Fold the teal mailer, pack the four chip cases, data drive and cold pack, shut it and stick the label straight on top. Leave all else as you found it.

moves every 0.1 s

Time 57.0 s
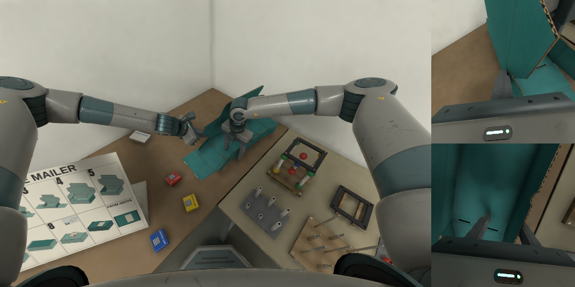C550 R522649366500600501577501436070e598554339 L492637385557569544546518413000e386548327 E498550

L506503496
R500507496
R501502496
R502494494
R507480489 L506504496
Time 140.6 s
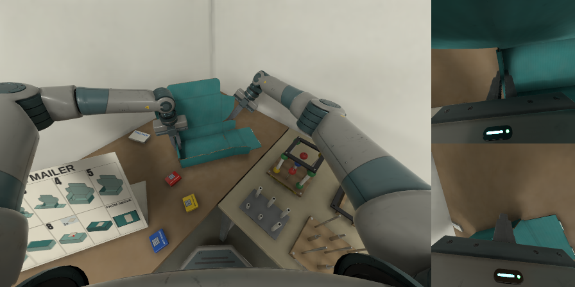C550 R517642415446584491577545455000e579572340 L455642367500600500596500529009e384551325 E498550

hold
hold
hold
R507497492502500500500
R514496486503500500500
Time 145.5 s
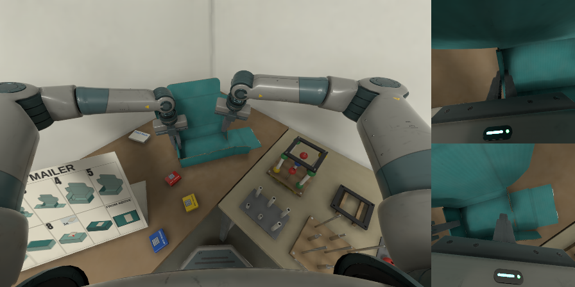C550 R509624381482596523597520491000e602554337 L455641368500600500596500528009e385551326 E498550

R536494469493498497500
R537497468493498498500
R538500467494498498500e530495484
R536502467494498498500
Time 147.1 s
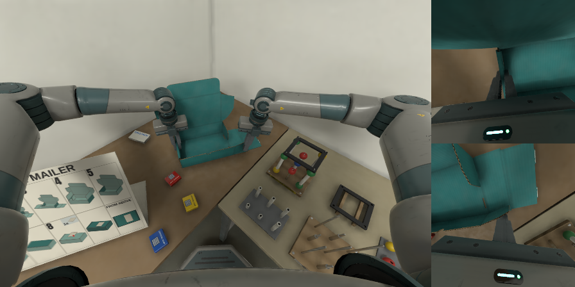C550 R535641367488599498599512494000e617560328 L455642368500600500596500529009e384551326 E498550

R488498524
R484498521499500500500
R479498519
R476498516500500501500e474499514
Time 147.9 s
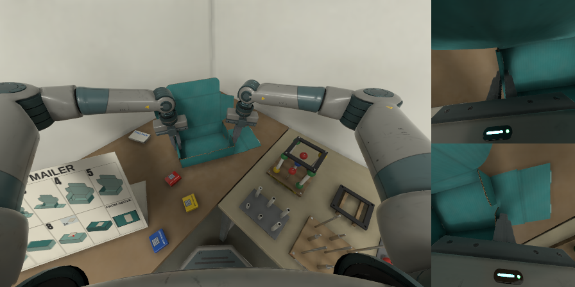C550 R521640377487599495599512494000e603560335 L455642368500600500596500529009e384551325 E498550

R475497495497500497500
R475497492496500496500
R477497488496500496500
R479498485496500497500
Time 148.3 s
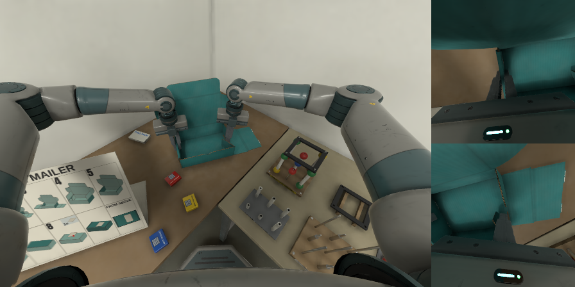C550 R514640375491599491599508494000e594560339 L455642368500600500596500528009e385551325 E498550

R483498482496499497500
R486499481497499497500
R489499481497499497500
R492499482497500497500
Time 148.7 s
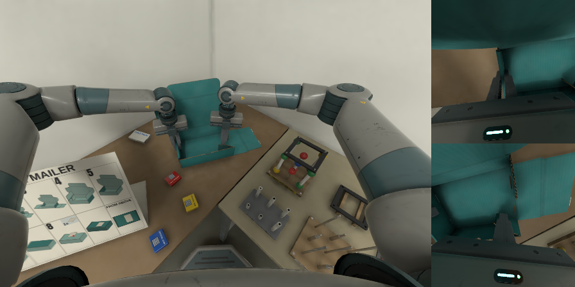C550 R509640369495599487600504494000e588560341 L455642368500600500596500528009e385551325 E498550

R494500484
R497500487498500498500
R499501492
R500500495
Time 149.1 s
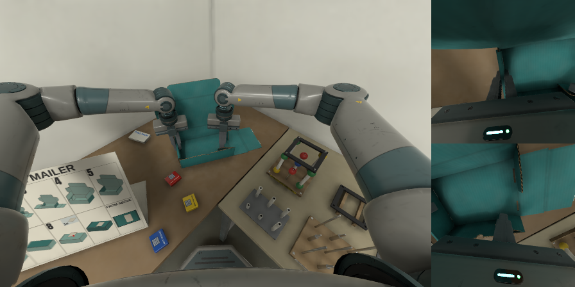C550 R507640365498599485600502494000e586560341 L455642367500600500596500528009e385551325 E498550

hold
hold
hold
R501486506500499502500
R501473513500498503500
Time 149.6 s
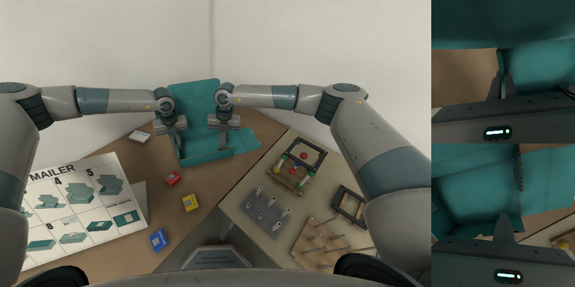C550 R507639365497599485600502495000e586560341 L455642367500600500596500528009e385551325 E498550

R504463520500498504500
R508463522500498504500
R514467524500498504500
R520470525500497504500
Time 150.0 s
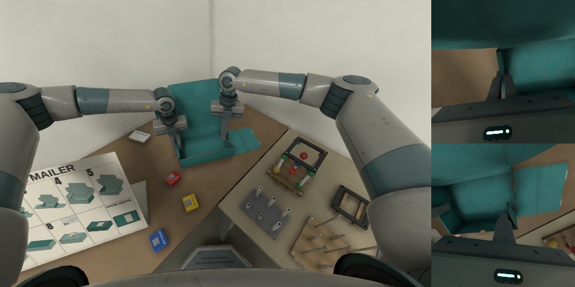C550 R509627373493599485600507497000e589554341 L455642367500600500596500528009e385551325 E498550

R526477524500497504500
R532483524500497504500
R536490524500498504500
R538494524500498504500
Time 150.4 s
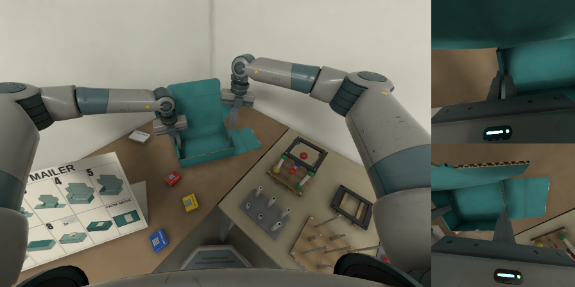C550 R519621381489598484599512500000e594551340 L455642367500600500596500528009e385551325 E498550

R539497523501498504500
R538499521501497504500
R538501520501497503500
R539503519501497503500 L500499500500500499500
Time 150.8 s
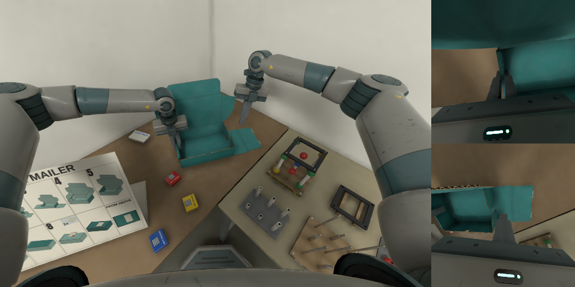C550 R532621389484597484599516504000e601552337 L455642367500600500596500528009e384551325 E498550

R539506520501498504500 L500499500501500498500
R539509520501498504500 L499499500501500496500
R539514520501498504500 L499499499501500496500
R537519518501497503500 L499499499501500495500
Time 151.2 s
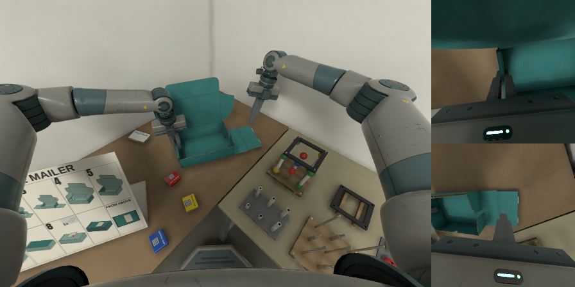C550 R545623396480597484598521506000e605555335 L455642368503600501596497528009e382551324 E498550

R534525517501497503500 L499499498501500495500
R529529515501497503500 L499499498501500495500
R521534510501498504500
R513537505502498504500 L499499499501500498500
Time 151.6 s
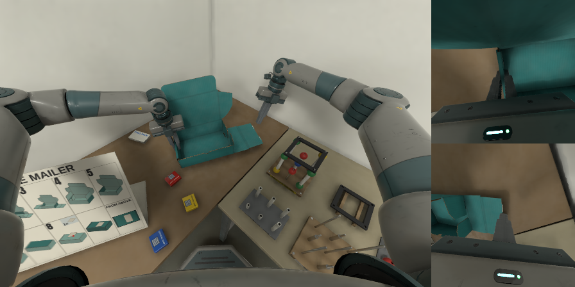C550 R556633402476596483596525510000e605560334 L454642367508600502596492528009e379552322 E498550

R502541499502498504500 Le500499500
R495540496502498503500
R492529495
hold
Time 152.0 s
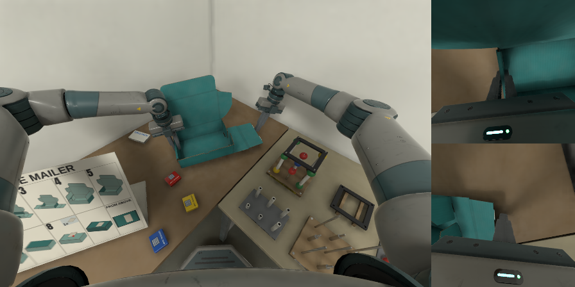C550 R555647402473595484595529512000e604568333 L454642367508600502596491528009e379551322 E498550

hold
R499499498500500500500
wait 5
L501499499
hold
hold
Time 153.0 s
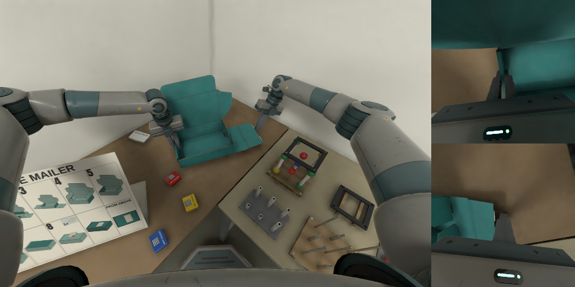C550 R555648401473595484595529513000e604568333 L454642367508600502596491528009e379551322 E498550

R495499497
R490499494
R489498494e496498502
R491497495
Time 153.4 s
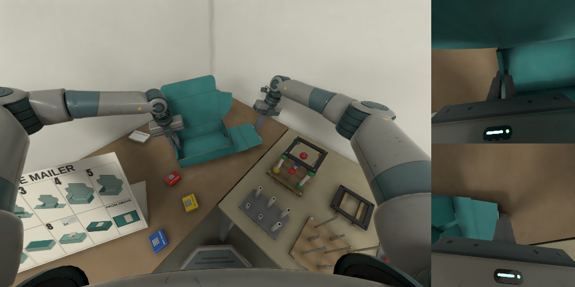C550 R553648400473595484595529513000e604568333 L454642367508600502596492528009e379551322 E498550

R494493497500500501500 L501499499500500500500
R494492497499500503500 L502499499500500501500
R494489497499500504500 L503499500499500502500
R492489497499500505500 L504499500499500502500
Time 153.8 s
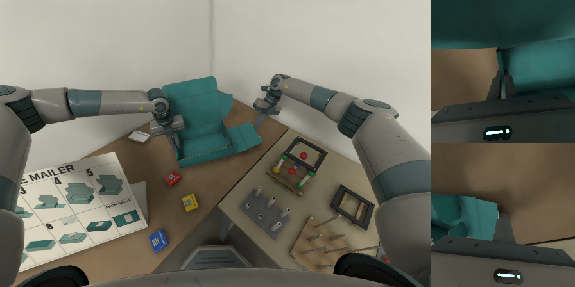C550 R551645400470594484594532512000e605567333 L454642367505600501596495528009e380551323 E498550

R490487497499500507500 L504499500499500503500
R489485497499500508500 L503499500499500503500
R488483496500501509500 L503499500499500502500
R488481496501501508514 L503499500499500502500
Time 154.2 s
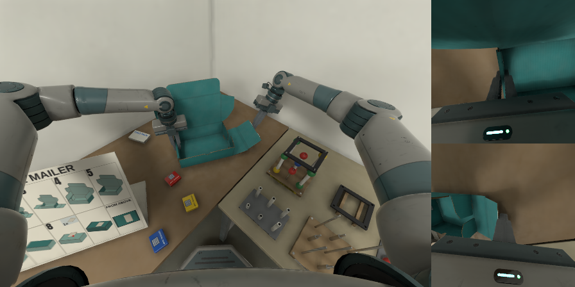C550 R548640399462591484591540511000e606567332 L455642367500600500596500528009e384550325 E498550

R487477495501501507510
R486474494501500507523
R485474494501500506500
R484475494503499506515
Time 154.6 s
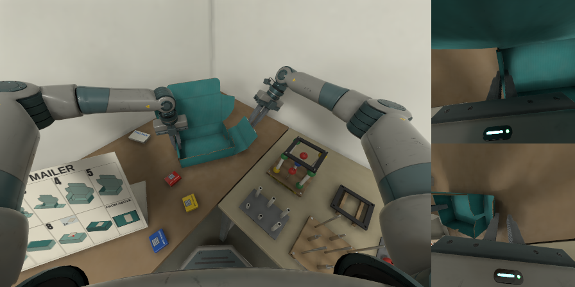C550 R543632398455588485588546512035e610566331 L455642368499600499596501528009e385550326 E498550

R482477493504498505500 L501499499
R480479493505498505513
R480481493506498504500
R480484493507498503513
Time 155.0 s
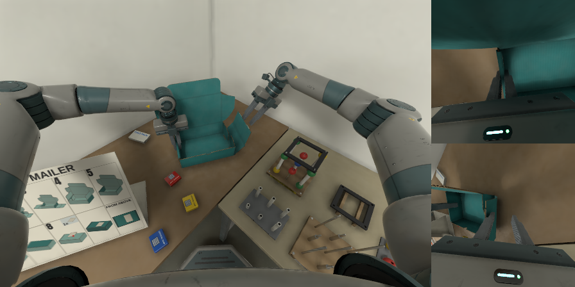C550 R537626396451587490585550517061e613564329 L455642368500600499596501528009e385550326 E498550

R481488494507498502500
R480490494505498502500
R478492494503498501500 L500499499
R476492493502497501500
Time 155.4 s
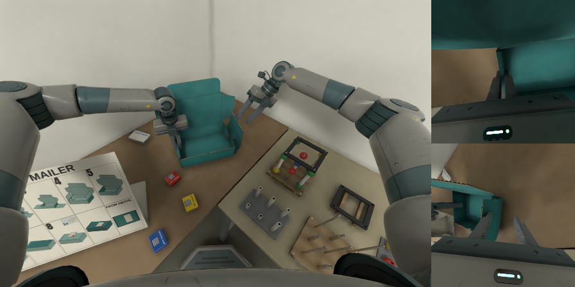C550 R530623395450586494584550522061e614564329 L455642368500600499596500528009e385550326 E498550

R475493493
R477495493
R484497494
hold
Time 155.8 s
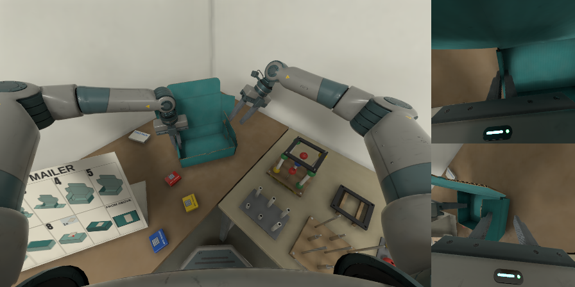C550 R523621393450586493583550523061e611563331 L455642368500600500596500528009e385550326 E498550

R498499498
hold
hold
R491498497502499497504e492494505
R482498495503499494500
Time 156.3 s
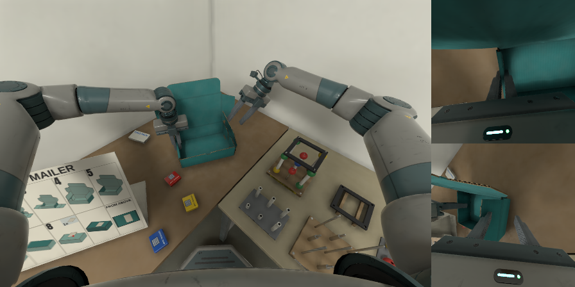C550 R522622392451587494584549524065e611563331 L455642368500600499596500528009e385550326 E498550

R475500493503499491500
R475504492502500489500
R479508492501500488500
R482511492501500487500
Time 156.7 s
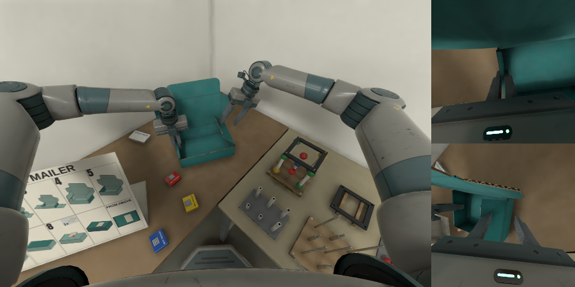C550 R514624390463593496589537526065e604560335 L455642368500600500596500529009e385550326 E498550

R486513494501500488503
R489515495502500489500
R492514496501500491500
R495514496501500492493
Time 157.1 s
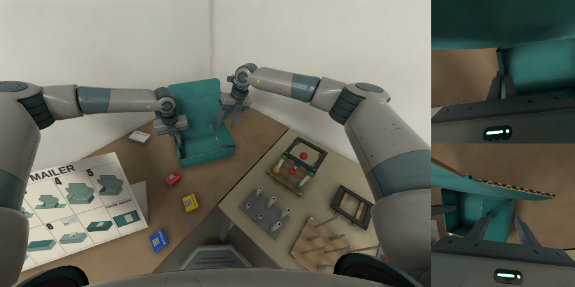C550 R511628389475597497593525526068e596558339 L455642368499600500596501528009e385550326 E498550

R495514496
R496514496
R497510497
R499505498
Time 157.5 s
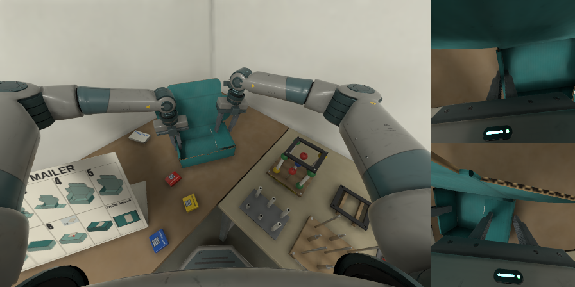C550 R509633388478597497594522526061e593559339 L455642368500600500596500528009e385550326 E498550

hold
R500500499500500500503
R500500499500500500503
R500499499500500500495
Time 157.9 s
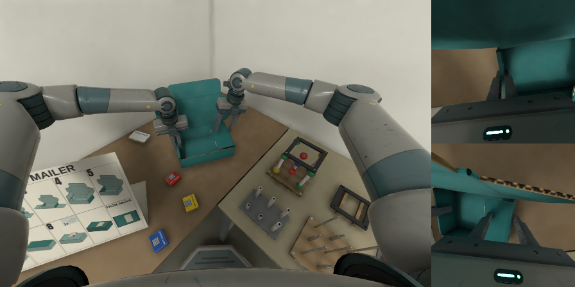C550 R509633388478597497594522526062e593560339 L455642368500600500596500528009e385550326 E498550

hold
hold
R500504499501500498497
R499509499501500496500
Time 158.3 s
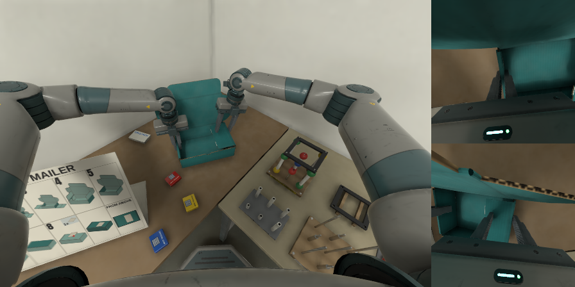C550 R509633388479598498594521526056e592560340 L455642368500600500596500528009e385550326 E498550

R499513499502500493497
R500514499502500491500
R501515499503500490497
R502514500503501491500
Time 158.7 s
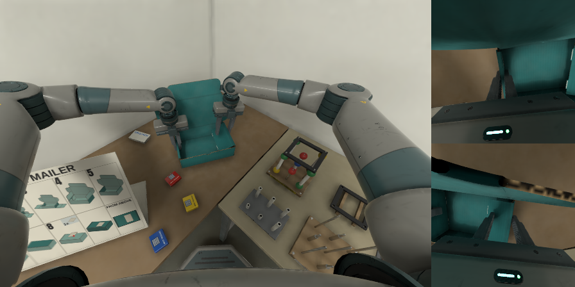C550 R509638389488599500596511527050e588559341 L455642368500600500596501528009e385550326 E498550

R503514500503501492497
R504513500502501493500
R505512500502501494497
R506510500502500494500 L500499499500500500500
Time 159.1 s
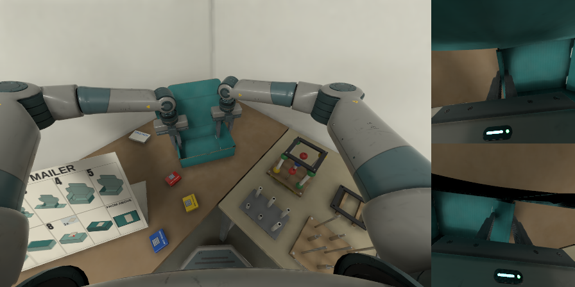C550 R510642389496600502597503526045e584560342 L456642368500600500596500528009e385550326 E498550

R507509501502500493497
R509507501502499493500
R510506501501498492497
R509504501501498493500
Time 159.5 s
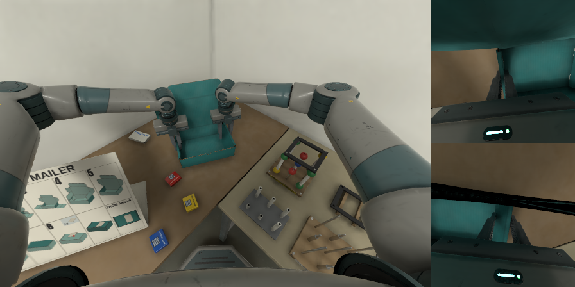C550 R513645389504600504596495527039e582560342 L456642368500600500596500528009e385550326 E498550

R506502500501498495497
R504501500
R502500499500500499497
R502500499
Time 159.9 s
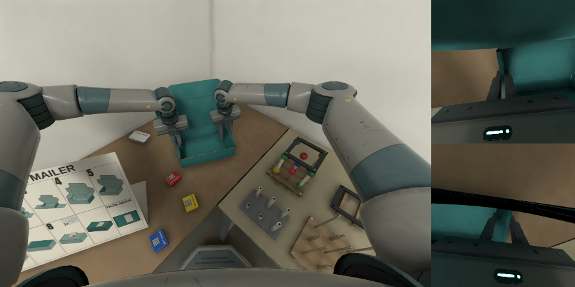C550 R513645390507600505596492528034e580559343 L456642368500600500596500528009e385550326 E498550

R502500499500500500497
hold
R503500500500500499497
hold
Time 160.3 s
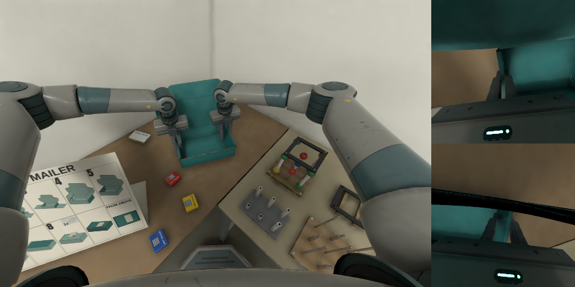C550 R513645389507600504596492528030e580559343 L456642368500600500596500528009e385550326 E498550

R503499500500500499497
hold
hold
R503500499501500499497
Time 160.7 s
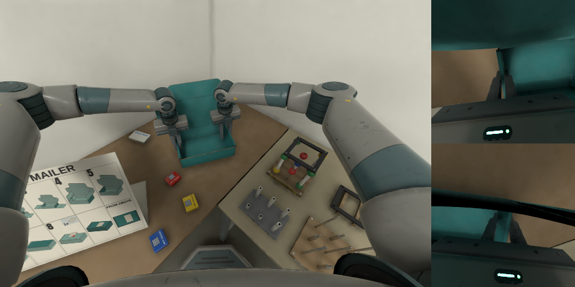C550 R513645390506600504596493528028e580559343 L456642368500600500596500528009e385550326 E498550

hold
hold
hold
R502499500500500500496
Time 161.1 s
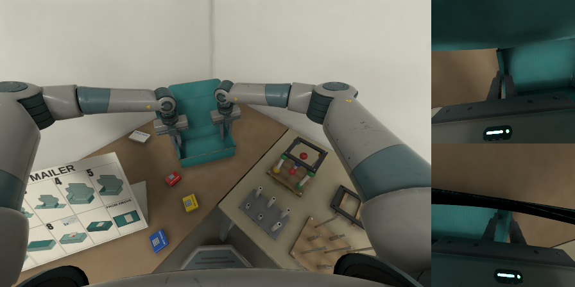C550 R513645389506600504596493528026e581560343 L456642368500600500596500528009e385550326 E498550

R502498500499500502500
R502498500499500503496
R500497499499500504500
R500497499498500504496
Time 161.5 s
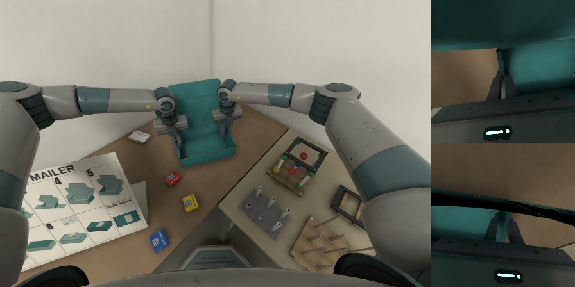C550 R513645389501600503596498528020e583560342 L456642368500600500596500528009e385550326 E498550

R499496499498500504500
R500497499499500503496
R500497499 L500499499
R500498499500500501496
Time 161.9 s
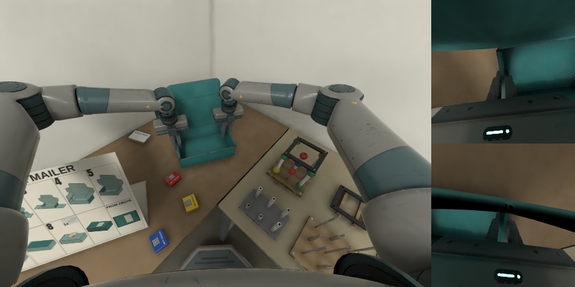C550 R513644389498600501596502528018e584561342 L455642368500600500596500528009e385550325 E498550

R500498499500500500500
R500498499500500500496
hold
hold
R500498499500500501492
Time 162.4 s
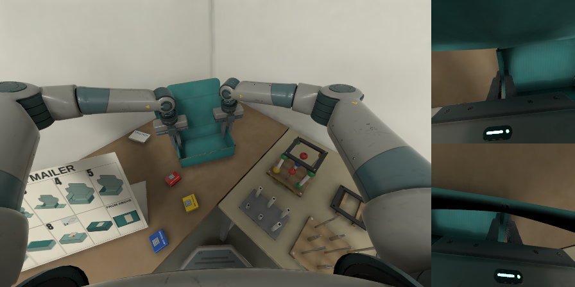C550 R513644389498600501596502528016e584561342 L455642368500600500596500528009e385550325 E498550

hold
R499498498500500501500
hold
R499498498500500501495
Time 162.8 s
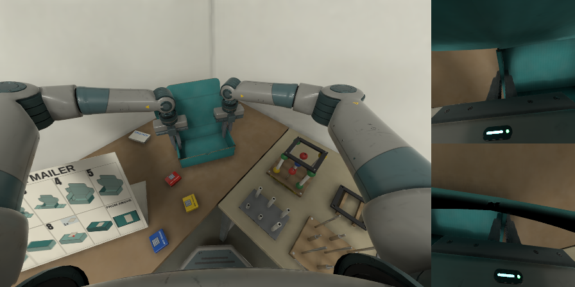C550 R513644390497600501596503528011e585561341 L455642368500600500596500528009e385550325 E498550

hold
hold
hold
R500498498500500498495
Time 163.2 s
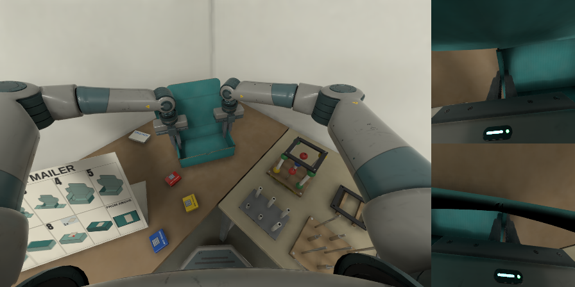C550 R514644390498600501596502528009e585561341 L455642368500600500596500528009e385550326 E498550

R502499499501500494500
R503499499502500491500
R504500499503500489500
R504501499504500488500
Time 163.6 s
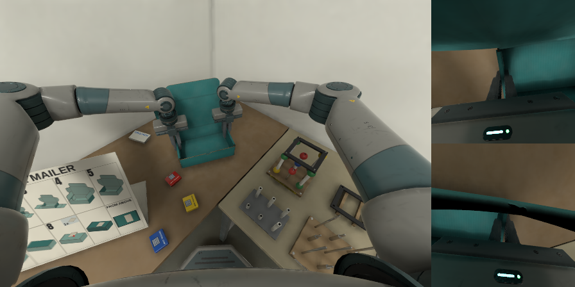C550 R514644390504600503596496528009e582559342 L455642368501600500596499528009e385550325 E498550

R505503500504500485500
R505504500505500484500
R505504500505500484495
R504504500504500486494
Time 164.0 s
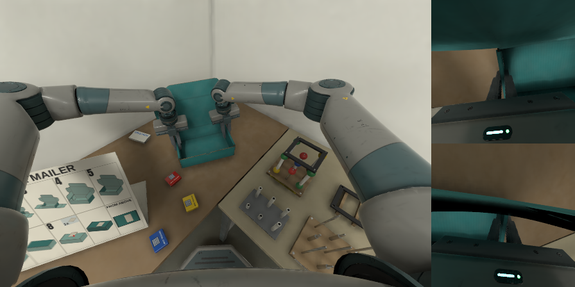C550 R515644390513599506595485528014e578558343 L455642368500600500596500528009e385550326 E498550

R504504499503500488493
R504503499503500490492
R503503499502500492492
R503503499502500492492
hold
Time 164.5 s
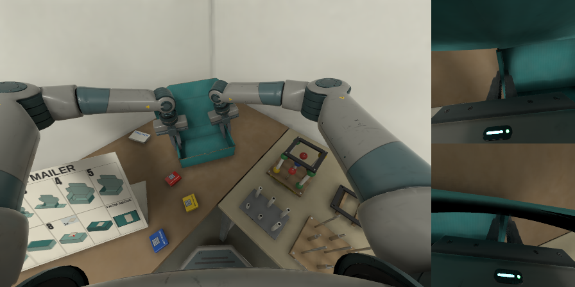C550 R515644390516598507594483528016e576558344 L455642368500600500596500529009e385550326 E498550

hold
R502501498501501496515
R501499498500501499527
R499494498500500502500
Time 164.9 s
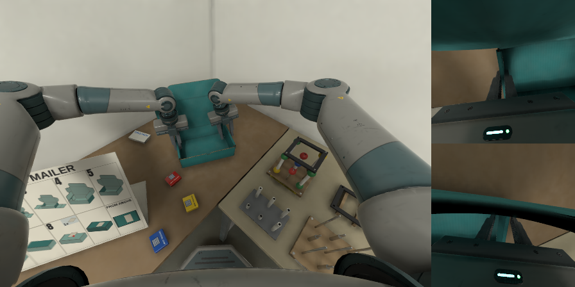C550 R515645390517598506594481527043e575558344 L456642368500600500596500528009e386550326 E498550

R499491498
hold
hold
hold
hold
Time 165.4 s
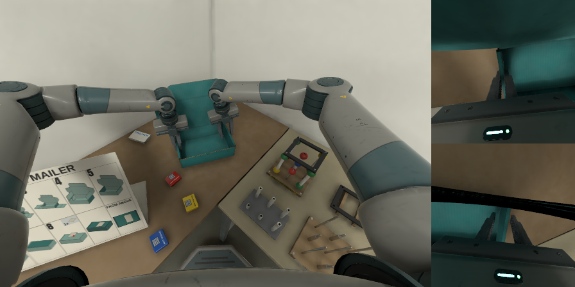C550 R515643390516598507594483528043e576557344 L456642368500600500596500528009e385550326 E498550

hold
hold
R501498499
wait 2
R501487499 L501499499500500500519
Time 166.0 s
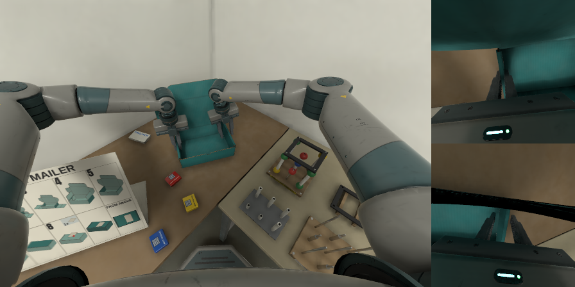C550 R515642390516598507594483528043e576557344 L455642368500600500596500528012e385550326 E498550

R500474498 L501497499500500500524
R499459494 L501488498
R496453489 L500477498
R493452480 L499465498
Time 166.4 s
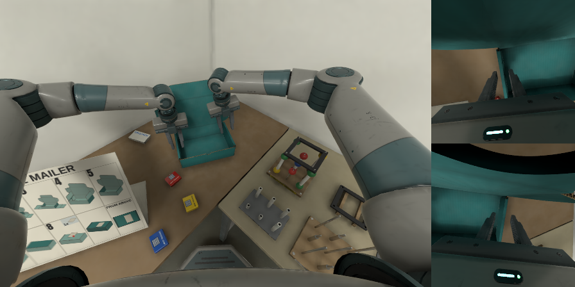C550 R514632388516598507595483528043e578550344 L456639367500600500596500528033e385549325 E498550

R489455473499499501504 L498458498
R485463464498499501500 L497453498500499500500
R483470459498498502504e499482500 L496452498
R480478454498497502500 L494452496e495473495
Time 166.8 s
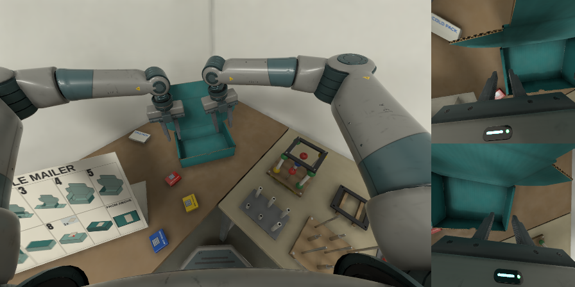C550 R509618378515599506594484529051e579543344 L454624367500600500596500529033e382541324 E498550

R479483451498497503505 L492452494500499500500
R478488449497497503500 L489453492500498500500
R478492449497497504505 L486454491500498501507
R478496449497496503500 L482456489499498501500
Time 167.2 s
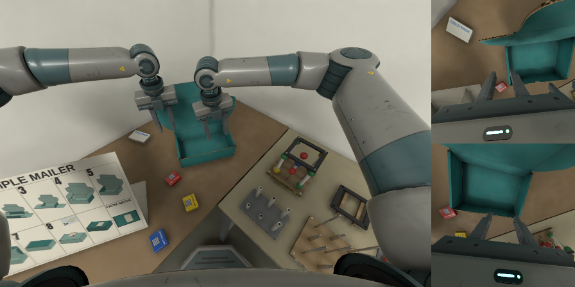C550 R501613360510599505594489533061e578539344 L450606365500600500595500531040e379532321 E498550

R477499450498496504505 L479457487499498500509
R477502450498496503500 L475459485499497500500
R478504450498497503505 L473462483500497500509e479482479
R478507449497497503500 L472465482500497500500
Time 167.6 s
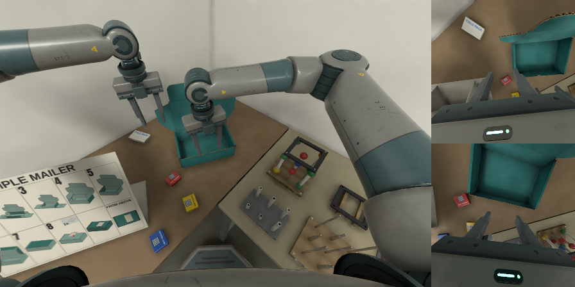C550 R493614343507600503592492538071e574541345 L442593360500600500594500534058e372526314 E498550

R479510449498497504500 L471467482500497501510
R479514450498497504500 L470469480
R479515451498497503500 L468470479499497501510
R480517452498497503500 L467471477499497500500
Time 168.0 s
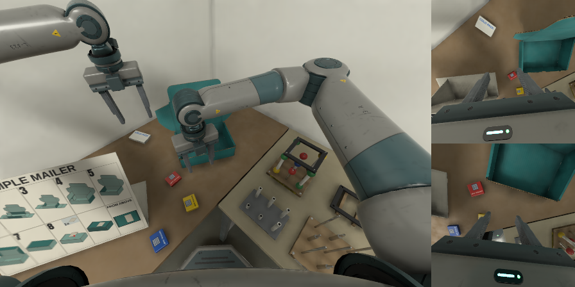C550 R486619326503600501591497541071e567546345 L431583354500600500593500537078e364522305 E498550

R481520453 L466473477500497500506
R483525456499498502500 L465475477500497500500
R484530459499499502500 L466477477500497501500e479496469
R485536464 L466477476499497501500
